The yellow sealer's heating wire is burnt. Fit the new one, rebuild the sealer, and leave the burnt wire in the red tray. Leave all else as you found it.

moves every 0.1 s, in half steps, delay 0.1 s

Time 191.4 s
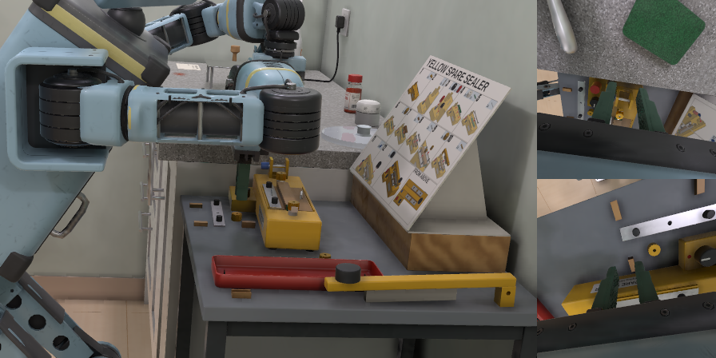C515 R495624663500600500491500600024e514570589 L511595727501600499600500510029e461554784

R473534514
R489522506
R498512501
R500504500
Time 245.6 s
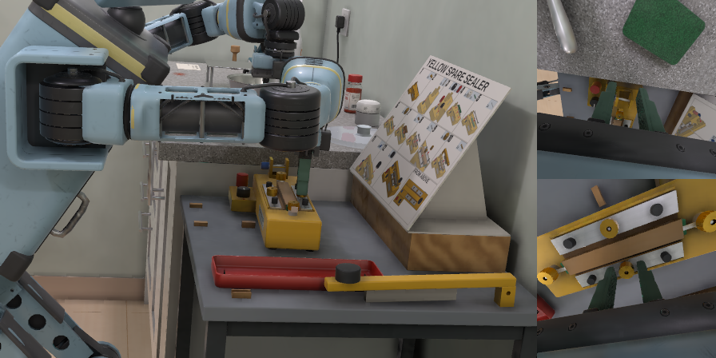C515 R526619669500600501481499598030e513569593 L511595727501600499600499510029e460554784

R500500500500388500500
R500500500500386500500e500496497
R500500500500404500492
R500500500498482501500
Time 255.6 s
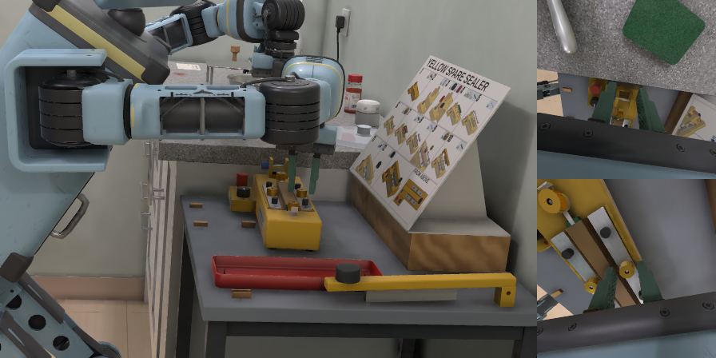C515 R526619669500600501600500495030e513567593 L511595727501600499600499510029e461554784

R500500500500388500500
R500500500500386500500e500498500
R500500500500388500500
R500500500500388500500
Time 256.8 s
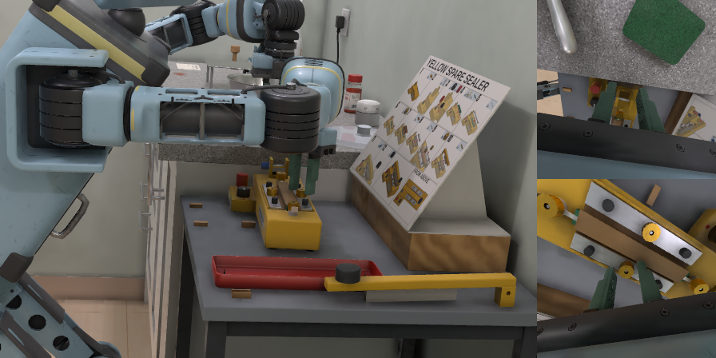C515 R526619669500600500414500551030e513570593 L511595727501600499600499510029e461554784

R500500500500566500487e499492496
R500500500500606500500
R500500500500612500500
R500500500500614500500
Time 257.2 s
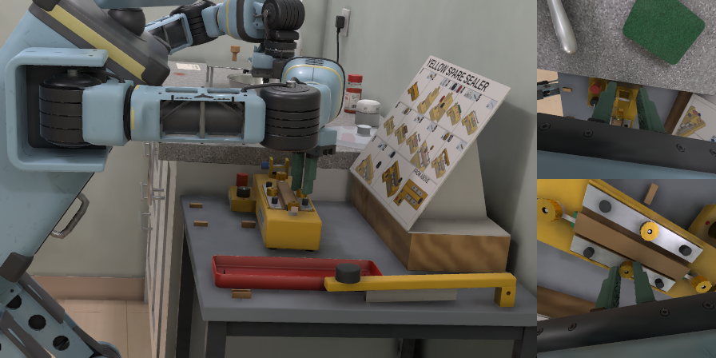C515 R526619669500600500446500584019e513569593 L511595727501600499600499510029e461554784

R500500500500614500500
R500500500500612500500
R500500500500612500500
R500500500500614500500e500492500
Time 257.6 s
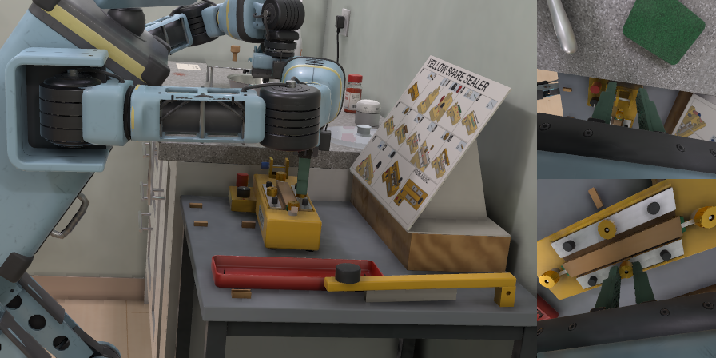C515 R526619669500600501517499599019e513569593 L511595727501600499600500510029e461554784

R500500500499614498500
R500500500499614498500
R500500500500614500500
R500500500500614500500
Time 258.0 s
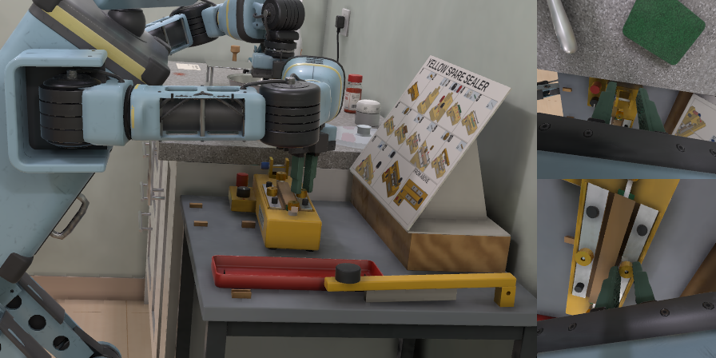C515 R526619669500600501591500542019e513568593 L511595727501600499600499510029e461554784

R500500500500612500500
R499500498500614500500e499490496
R499500498500614500500
R499500498499614498500
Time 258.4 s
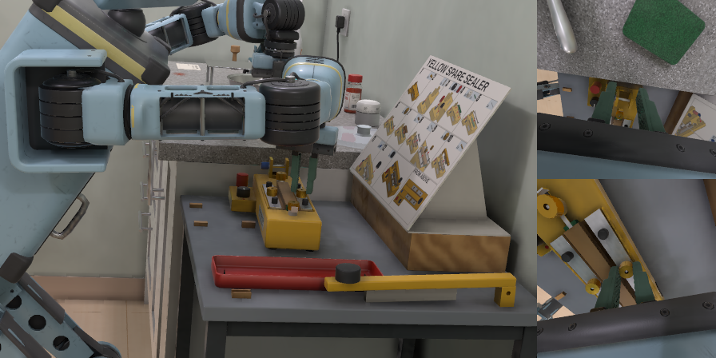C515 R526619669500600501595500469019e513567593 L511595727501600499600499510029e461554784

R499500498499616498500
R499500498500616500500
R499500498500616500500
R499500498498614501500e498488501
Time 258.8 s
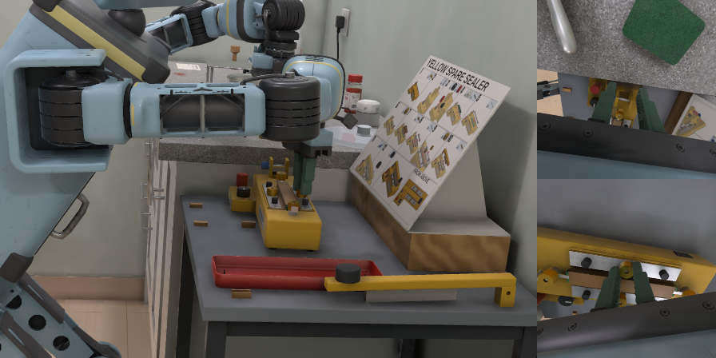C515 R526619669500600501527501404019e513565593 L511595727501600499600500510029e461554784

R500500500498616501500
R500500500500618500500
R500500500500616500500
R500500500500606500500
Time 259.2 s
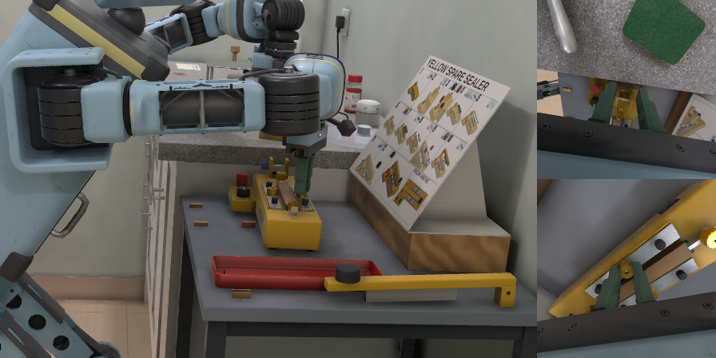C515 R526619669500600501453501412019e513564593 L511595727501600499600499510029e461554784

R500500500500566500500
R500500500500526500500
hold
hold
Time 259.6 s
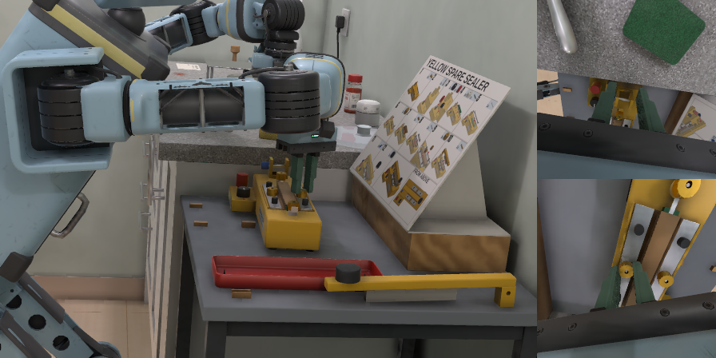C515 R526619669500600501417501445019e513563593 L511595727501600499600500510029e461554784

R500500500500546500500
R500500500500582500500
R500500500500560500500
R500500500500522500500
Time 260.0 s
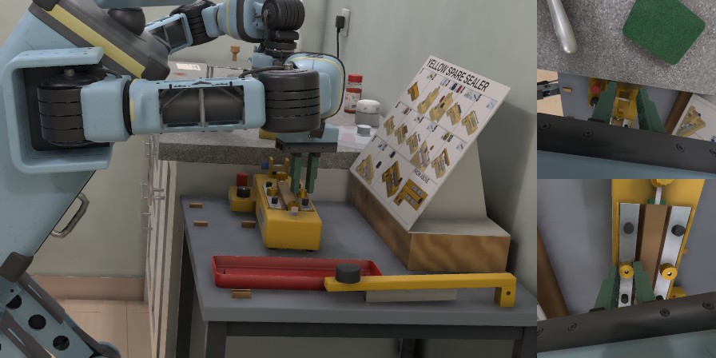C515 R526619669500600501404501472020e513562593 L511595727501600499600499510029e461554784

hold
hold
R500500500500500500514 L500494500
R500498500500500500510 L499488498500494500500
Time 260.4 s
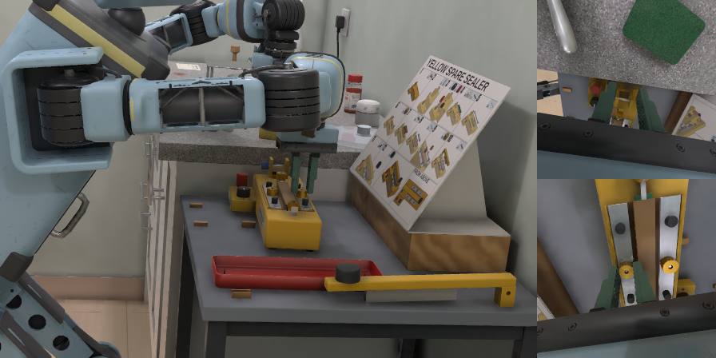C515 R526619669500600501402500481020e513562593 L511595727501600499600500510029e461554784

R500492500 L497490487500472500500
R502484496500498500517 L495498475500446500500
R511474478500488500500 L492516465500426500500
R522472454500474500500e497482461 L490534459501414502500e517494486
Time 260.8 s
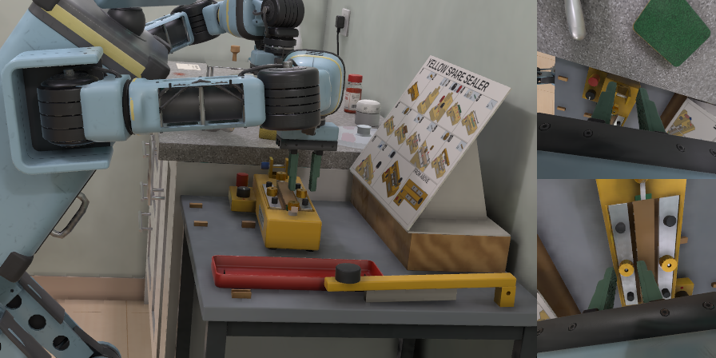C515 R526617669500600501402500481037e513561593 L510593724501600499595499531029e462553783

R538484423500458500500 L490546456501408502500e520494484
R550500400499448498500 L490546456500406500500e520496484
R556508388499446498500 L490548456500406500500
R556512385499444498500 L491550461500408500500
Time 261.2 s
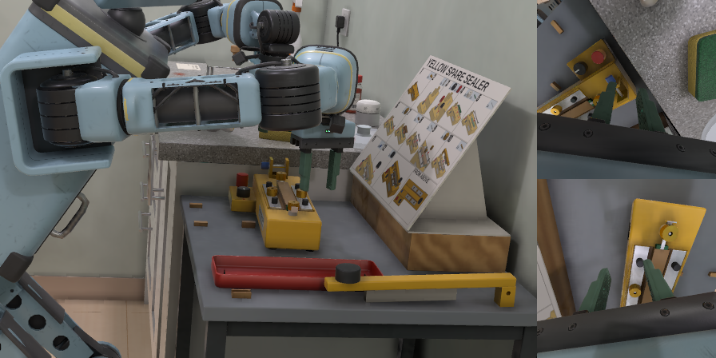C515 R536614650501600501414502449047e511561574 L508603714500600500547500588029e468552778

R556512385499442498500 L493548469499416498500
R557510386499442498500 L496542480499430498500
R557510386499442498500 L497530490498458501500e506500495
R556512385499442498500 L499516496e503500497
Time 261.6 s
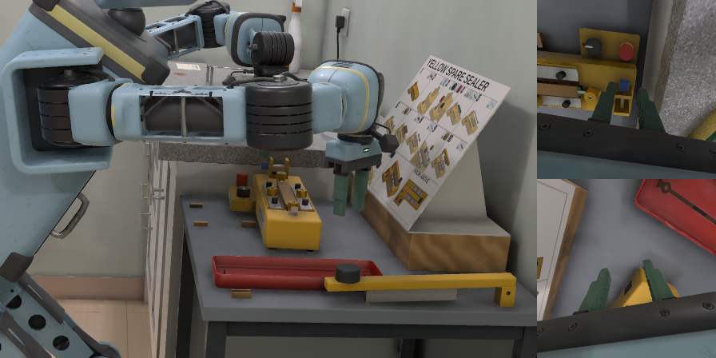C515 R549616626502600501443502418047e507564558 L507613708501600500493500600029e471553776

R557512384497442497500
R556510385497442497500 L500502500
R556510388497444497500
R552514393497446497500
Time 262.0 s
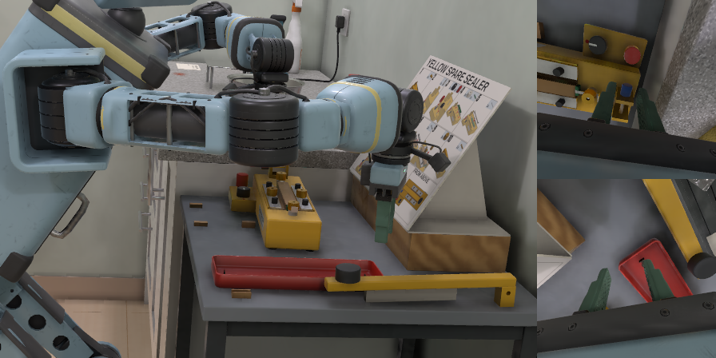C515 R561619601504600501483502401047e502567548 L507615708500600499490501599029e471554776

R540520416499454498500
R529524443499466498500
R514522473499482498500
R505514493
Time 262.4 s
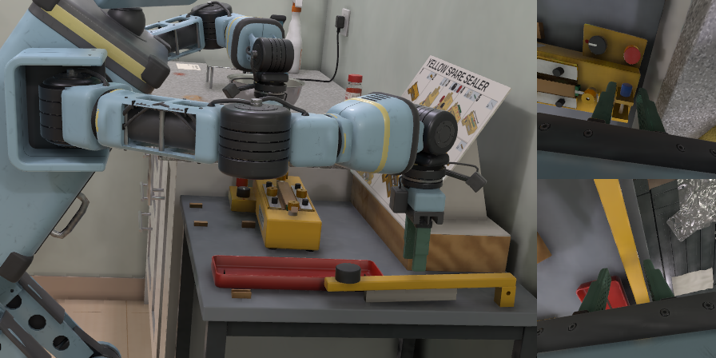C515 R570623585505600502513501401047e501570545 L507615708500600499490501600029e471554776

R500506500
hold
hold
hold
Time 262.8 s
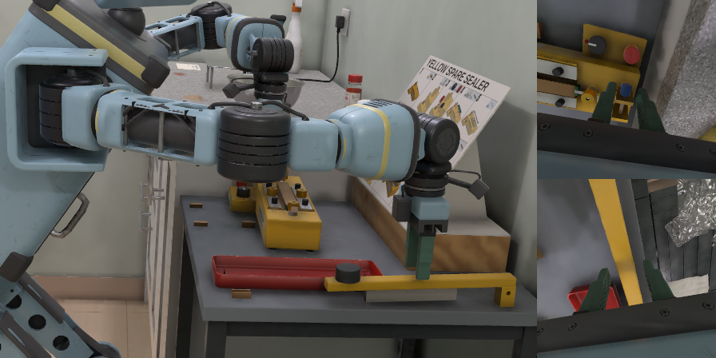C515 R570624584505600501514501401047e501570545 L507615708500600499490501600029e471554776

R500508503 L500502500502500499500
R501514504 L500504500
R501520504 L500512500
R501522502e501504502 L500520500
R500520500 L500520500
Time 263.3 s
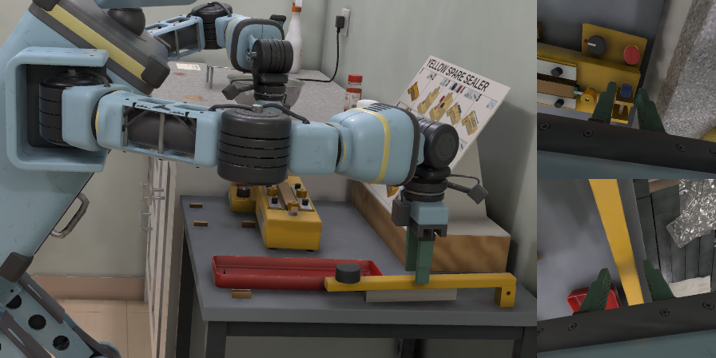C515 R570627585505600501514501401047e501571545 L507616708501600500490500599029e472554776

R500514500 L500516500
R500510500 L500510500
R500508500500498500460 L500506500500500500471
R500504500500498500460 L500504500
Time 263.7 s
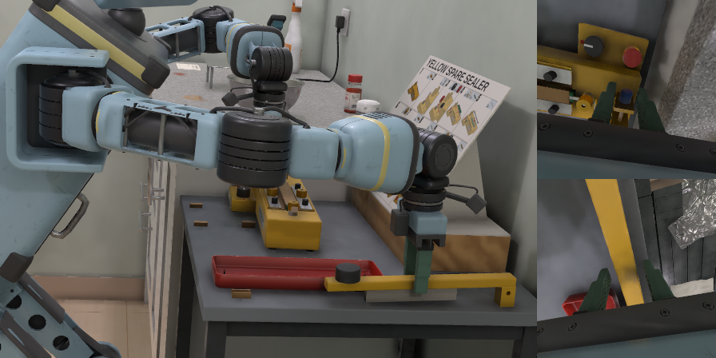C515 R570630585505600501514501401047e501572545 L507619708501600500490500600029e472556776

R500502500500500500460
R500500500500500500472
hold
hold
